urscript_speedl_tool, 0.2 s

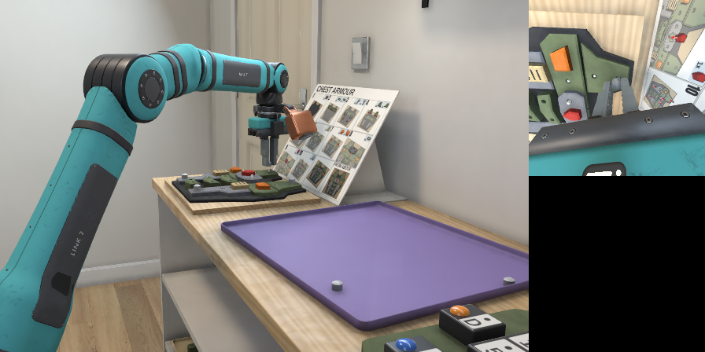R 13 269 1475, 0 100 0, 81 0 58, 15. Base. Camera 333, 0 21 98, 100 0 0

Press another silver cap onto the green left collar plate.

speedl(in_tool([0.003, 0.005, 0.014, 0.00, 0.00, 0.00]), a=5)
rq_move(238)
set_base([0.000, 0.000, 0.00])
